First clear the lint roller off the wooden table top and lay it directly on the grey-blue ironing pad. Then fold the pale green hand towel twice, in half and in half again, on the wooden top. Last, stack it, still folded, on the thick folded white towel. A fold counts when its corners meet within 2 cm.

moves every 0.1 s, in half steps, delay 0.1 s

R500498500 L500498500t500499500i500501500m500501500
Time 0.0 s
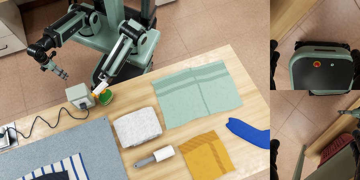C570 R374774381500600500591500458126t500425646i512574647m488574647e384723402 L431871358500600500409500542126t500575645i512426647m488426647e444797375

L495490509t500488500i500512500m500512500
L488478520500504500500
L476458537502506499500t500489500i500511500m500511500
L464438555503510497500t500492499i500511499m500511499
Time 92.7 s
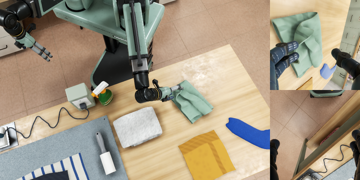C570 R374714381500600500591500459126t500425646i512574647m488574647e384663402 L549749338568567529561426527059t500539645i512463647m488462647e503707346

L498472490491488521500
L498482494494492513500
hold
hold
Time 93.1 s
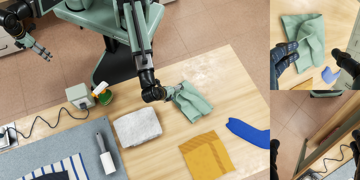C570 R374714381500600500591500459126t500425646i512574647m488574647e384663402 L548745337557576530568435535059t500539645i512463647m488462647e508698343

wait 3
L500500500
L500502500
hold
hold
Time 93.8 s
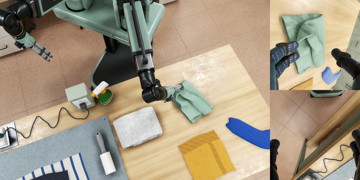C570 R374714381500600500591500459126t500425646i512574647m488574647e384663402 L548745337557576530568436535059t500539645i512463647m488462647e509697343

hold
L502500499498494501500t500505500i500495500m500495500
L504500499494488502500t500516500i500483500m500483500
L507502495490478506500t500522500i500475500m500475500
L509504494485468510500
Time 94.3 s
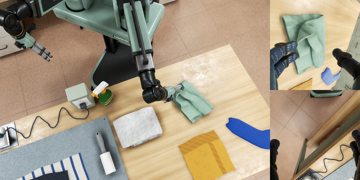C570 R374714381500600500591500459126t500425646i512574647m488574647e384663402 L548745337556577531567436538068t500544646i512458647m488458647e510697343

L513508490476450516500t500512499
L519512488469434519500
L523514487463422521500t500504500
L523516487462418524500t500502501
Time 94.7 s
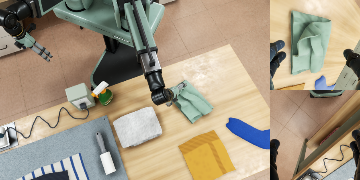C570 R374714381500600500591500459126t500425646i512574647m488574647e384663402 L550747335541585533558447562107t500562645i512438647m488438647e518695339

L523516487460416524500
L523516487460416524500
L523518489461416520500
L522522489463414515500
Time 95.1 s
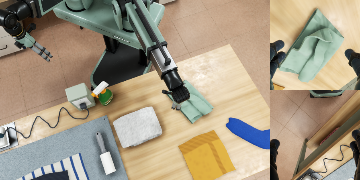C570 R374714381500600500591500459126t500425646i512574647m488574647e384663402 L554750333514596526525472593110t500564646i512437647m488437647e535692340

L520528490467412504500
L519534488471412498500
L515532490479424495500
L512526493483438496500
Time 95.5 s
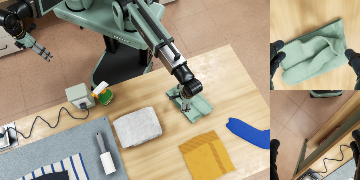C570 R374714381500600500591500459126t500425646i512574647m488574647e384663402 L557755330500600508476492597110t500564646i512437647m488437647e544694347

L510520494487450494500
L509520494489456494500
L507526495491464495500
L503534497492474497500
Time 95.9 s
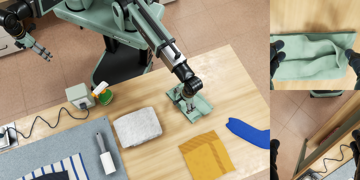C570 R374714381500600500591500459126t500425646i512574647m488574647e384663402 L559760329501600500445501583110t500564646i512437647m488437647e545698350

L502540499496486500500
L500542500
L500530500500498500500
hold
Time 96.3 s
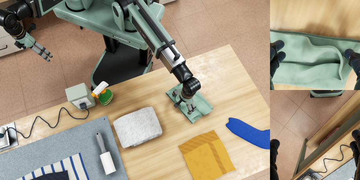C570 R374714381500600500591500459126t500425646i512574647m488574647e384663402 L560766328502600497435504576110t500564646i512437647m488437647e545703351

hold
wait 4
L499496498
hold
hold
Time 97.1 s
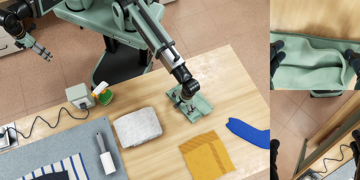C570 R374714381500600500591500459126t500425646i512574647m488574647e384663402 L560769328503600497435504576110t500564646i512437647m488437647e545705351

L498498501
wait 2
L498506501
L498514501
L498520501
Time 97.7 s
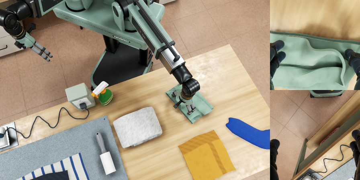C570 R374714381500600500591500459126t500425646i512574647m488574647e384663402 L560769328503600497435504576110t500564646i512437647m488437647e545705351

L500518500
L500514500
hold
L498504501t500499499
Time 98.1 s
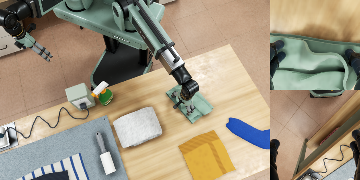C570 R374714381500600500591500459126t500425646i512574647m488574647e384663402 L560772328503600497435504576110t500564646i512437647m488437647e545707351

hold
hold
L500502500
Lm500501500
hold
Li500501499
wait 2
Lt500499501
Li500501501
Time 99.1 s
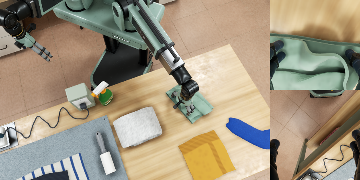C570 R374714381500600500591500459126t500425646i512574647m488574647e384663402 L560772328503600497435504576110t500564645i512437646m488437646e545708351

L500502500m500501500
hold
Lt500498501
L500504500t500501501i500498501m500498501
L501504497i500497501
L503504497t500505500i500494500m500495500
L504502494500500500500i500494500m500495500
L506504493t500508499i500492499m500492499
L506504493t500508499i500493499m500492499
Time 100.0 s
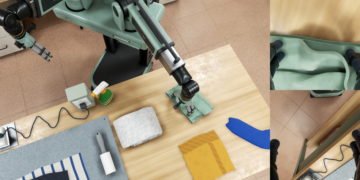C570 R374714381500600500591500459126t500425646i512574647m488574647e384663402 L560772328502600497435504576115t500566646i512434647m488434647e545708351

L504504494t500510498i500491498m500491498
L504502494t500509498m500492499
L503502497500500500500t500506498
Lt500503499
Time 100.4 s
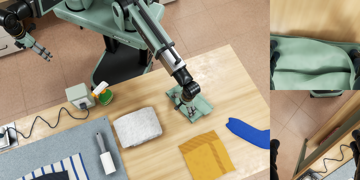C570 R374714381500600500591500459126t500425646i512574647m488574647e384663402 L561772327502600497435504576126t500574646i512425646m488425646e546708349

L500504500t500499500i500501501m500501501
Lt500494502i500506502m500506502
Lt500491503i500508503m500509502
Lm500509502
Li500506502
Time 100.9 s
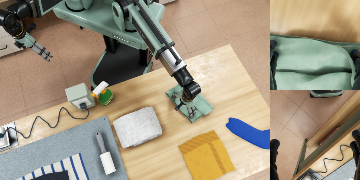C570 R374714381500600500591500459126t500425646i512574647m488574647e384663402 L561772327502600497435503576126t500574645i512426647m488425647e547708349

Lt500494502
Lt500496501i500503501m500503501
L501492502t500497501m500502501
L503476503t500499500i500501500m500501500
L515454511t500502500i500499500m500499500
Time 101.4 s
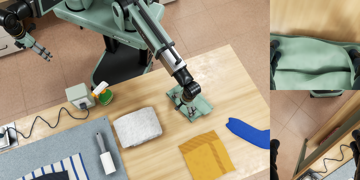C570 R374714381500600500591500459126t500425646i512574647m488574647e384663402 L561772327502600497435503576125t500571646i512429648m488429647e547708349

L534436521500502500500t500503499i500498499m500498499
L561438534501504502500i500497499
L586456548503506501500
L604476558503508503500
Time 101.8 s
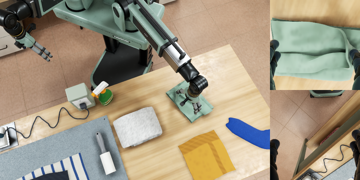C570 R374714381500600500591500459126t500425646i512574647m488574647e384663402 L568762331502600497436503577126t500574646i512428647m488427647e551701352

L613486563505508502500
L602498557503508501500
L586510548503506501500
L558530533
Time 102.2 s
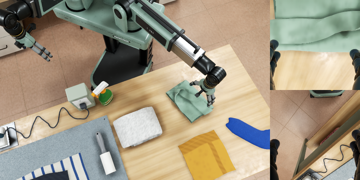C570 R374714381500600500591500458126t500425646i512574647m488574647e384663402 L587761341500600499440501580126t500574645i512427647m488427646e567698358

L533546519
L505546502
L482532488
L467516476
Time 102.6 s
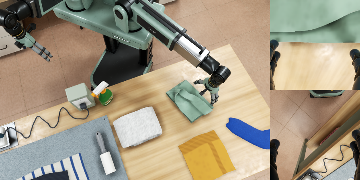C570 R375714381500600500591500459126t500425646i512574647m488574647e384663402 L592768344499600500440500580126t500574645i512427647m488427646e574704361

L459506473
L459502471
L459500471
L459500471
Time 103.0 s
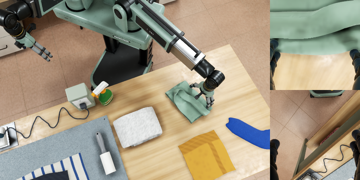C570 R374714381500600500591500459126t500425646i512574647m488574647e384663402 L586769339500600500440500580126t500574645i512427647m488427646e569705358

L458500469
L458500469t500501500
L457500467
L457498467
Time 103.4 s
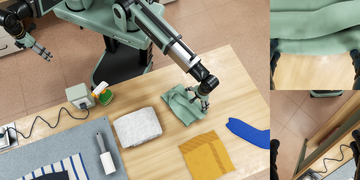C570 R374714381500600500591500459126t500425646i512574647m488574647e384663402 L579770334500600500440500580126t500574645i512427647m488427646e563706353

L455498468
L455496468
L454496466
L452492465
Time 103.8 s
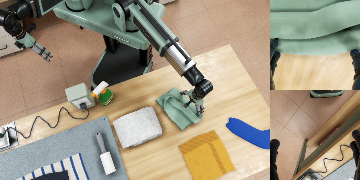C570 R374714381500600500591500459126t500425646i512574647m488574647e384663402 L571769329500600500440500580126t500575645i512427647m488427647e557706349

L452488465
L452478465
L454468466t500499500
L460450470
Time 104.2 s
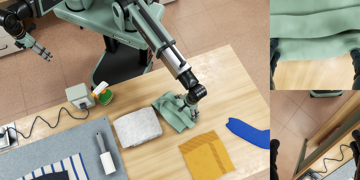C570 R374714381500600500591500459126t500425646i512574647m488574647e384663402 L563767322500600500440500580126t500575645i512427647m488427647e551704344

L468430478
L477424485
L486432491
L491454495
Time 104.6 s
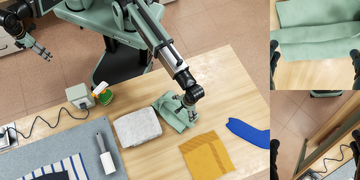C570 R374714381500600500591500459126t500425646i512574647m488574647e384663402 L558756319500600500440500580126t500574645i512427647m488427646e546696341

hold
L497490499
hold
hold
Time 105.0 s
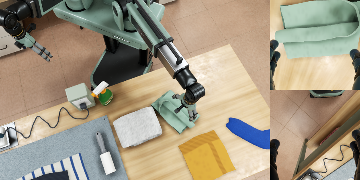C570 R374714381500600500591500459126t500425646i512574647m488574647e384663402 L558752318500600500440500580126t500574645i512427647m488427646e545692340

hold
hold
L503512512500496500500t500499500i500501500m500501500
L505528524500492500500
L507546540499486498500
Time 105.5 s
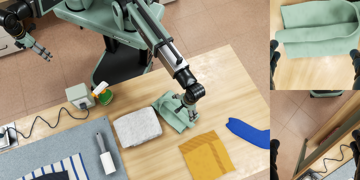C570 R374714381500600500591500459126t500425646i512574647m488574647e384663402 L558752319500600500440500580126t500574645i512427647m488427647e545692341

L508558548499482498500
L508562542499484498500
L505560530500490500500
L501554514
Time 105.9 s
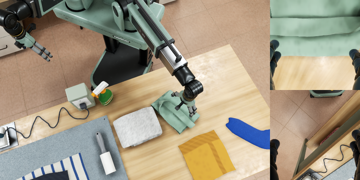C570 R374714381500600500591500459126t500425646i512574647m488574647e384663402 L559762326500600499433501574126t500573646i512428647m488428647e546699347

L500546506502498499500
L500530500
L500514500
hold
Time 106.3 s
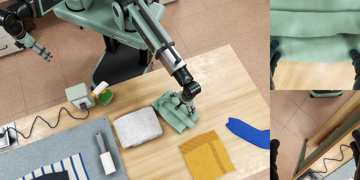C570 R374714381500600500591500459126t500425646i512574647m488574647e384663402 L560770328501600500431500573126t500573645i512428647m488428647e546706349

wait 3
L498502501
hold
L501502502
L513502506
L529502512
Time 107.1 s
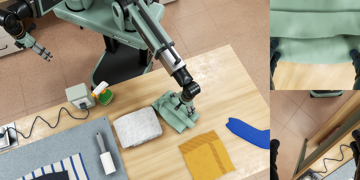C570 R374714381500600500591500459126t500425646i512574647m488574647e384663402 L560771328501600500431501573126t500573645i512428647m488428646e546706349

L542502520
L551502525i500501499
L553502526
L556502527
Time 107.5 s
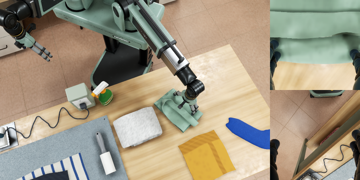C570 R374714381500600500591500459126t500425646i512574647m488574647e384663402 L565771330501600500432500573126t500573645i512428647m488428646e551707351

L556502527
L556502527t500499501i500500501
L556502527
L553502526
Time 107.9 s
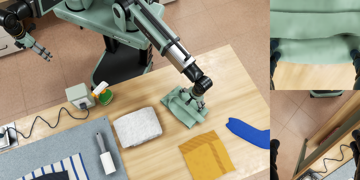C570 R374714381500600500591500459126t500425646i512574647m488574647e384663402 L575771335500600500431500573126t500574645i512428646m488428646e558707354

L550502523
L543502522t500498501m500500501
L529502514
hold
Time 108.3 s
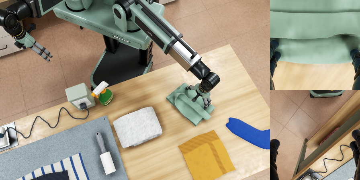C570 R374714381500600500591500459126t500425646i512574647m488574647e384663402 L583771339500600500432500573126t500574645i512428646m488428646e565707357

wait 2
Lt500498501
Lt500498500m500500499
L501492502500502500500t500488500i500512501m500510500
L501474502500508500500i500512500m500511499
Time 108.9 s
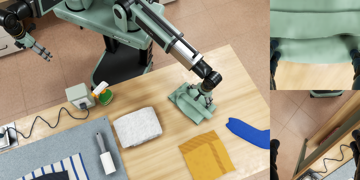C570 R374714381500600500591500459126t500425646i512574647m488574647e384663402 L585771340501600500431500573126t500574646i512428646m488428647e567707357

L500454500500518500500t500488500i500512500m500511500
L496440500500528500500t500492500i500511500m500510500
L489442500500538500500t500494500i500511500m500511500
L486460501501544502500t500495500i500512500m500511500
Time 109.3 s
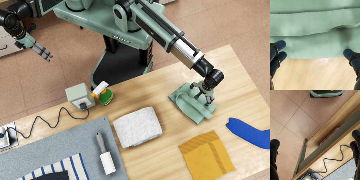C570 R374714381500600500591500459126t500425646i512574647m488574647e384663402 L585765340501600500438501578103t500560646i512441647m488440647e567702358

L479476502501556502500t500495500i500510500m500511500
L473482502500572500500t500493500i500504500m500504500
L467480502500586500500t500492500i500503500m500504500
L462480502500594500500t500494500i500500499m500500499
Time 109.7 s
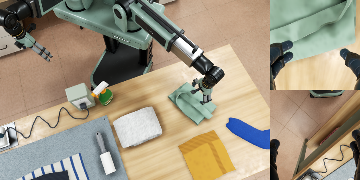C570 R374714381500600500591500459126t500425646i512574647m488574647e384663402 L582760340500600500466500594084t500554646i512453647m488452647e564698358

L462480502500596500500t500492500i500510499m500510499
L462482502500596500500t500499500i500501500m500502500
L463488504500598500500i500502500m500502500
L461496505500598500500t500500499i500497500m500497500
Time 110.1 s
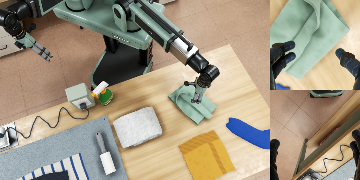C570 R374714381500600500591500459126t500425646i512574647m488574647e384663402 L576756340500600500521500598071t500546646i512458646m488458646e559695359

L460504503500598500500i500498500
L460508503500596500500m500499500
L462510502500596500500
L463510504500598500500
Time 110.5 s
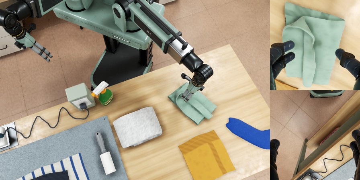C570 R374714381500600500591500459126t500425646i512574647m488574647e384663402 L569757341500600500571500570074t500546645i512456646m488455646e553695361

L465508503500588500500
L471506503500570500500
L479504502500548500500
L487502501500532500500
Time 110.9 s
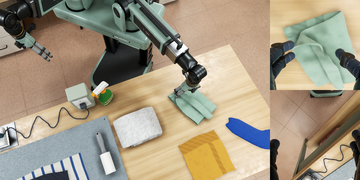C570 R374714381500600500591500459126t500425646i512574647m488574647e384663402 L563758342500600500597500525074t500546645i512455646m488455646e548697362

L491502499500520500500
L496500500
hold
hold
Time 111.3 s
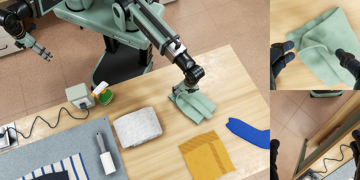C570 R374714381500600500591500459126t500425646i512574647m488574647e384663402 L562759342500600500600500510074t500546645i512455646m488455646e547697362

hold
L498510501
L498524501
L496538501
L496544501
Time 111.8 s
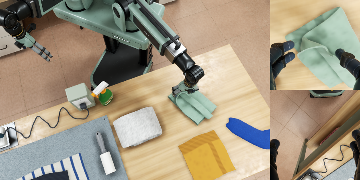C570 R374714381500600500591500459126t500425646i512574647m488574647e384663402 L561761342500600500600500510074t500546645i512455646m488455646e546698362

L496542501
L496534501t500499500i500501500m500501500
L496522501t500494500i500504500m500504500
L494510500t500495500i500505500m500505500
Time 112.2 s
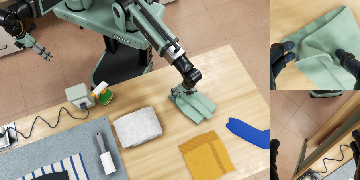C570 R374714381500600500591500459126t500425646i512574647m488574647e384663402 L561768342500600500600500510074t500546645i512455646m488455646e546704362

L494502500t500493500i500505500m500505500
L493498498t500485498i500512499m500512499
L493498498t500497500i500502500m500502500
L491498499t500490499i500509499m500509499
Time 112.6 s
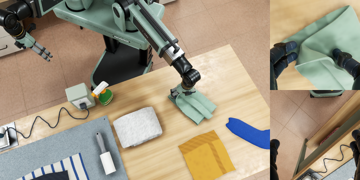C570 R374714381500600500591500459126t500425646i512574647m488574647e384663402 L560769342500600500600500510060t500538645i512461646m488461646e545705362

L491498499t500501501i500500501m500499501
L491498499t500495500i500504500m500504500
L493498498t500488498i500509499m500509499
L493498498t500479495i500516497m500517497
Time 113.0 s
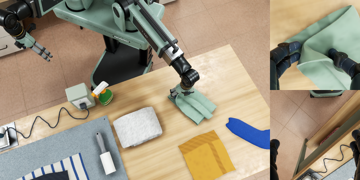C570 R374714381500600500591500459126t500425646i512574647m488574647e384663402 L559769342500600500600500510049t500533645i512466646m488466646e544705362

L493498498t500473490i500522494m500522494
L491498499t500479492i500518495m500518495
L492500501t500490498i500511498m500511498
L492500501t500500502i500503501m500503501
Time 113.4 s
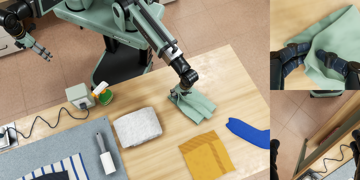C570 R374714381500600500591500459126t500425646i512574647m488574647e384663402 L558769342500600500600500510004t500507637i512486642m488486642e543705362

L491498499t500504504i500499502m500499502
L493498498t500509505i500496503m500496503
L493498498t500513506i500494503m500494503
L493498498t500509504
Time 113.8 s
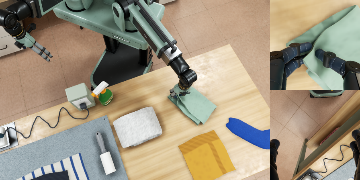C570 R374714381500600500591500459126t500425646i512574647m488574647e384663402 L557769342500600500600500510007t500510641i512486644m488486644e542705362

L491498499t500500501i500500501m500500501
Lt500491497i500506498m500506498
L494498500t500482492i500514495m500513495
L494498500t500476488i500520492m500519492
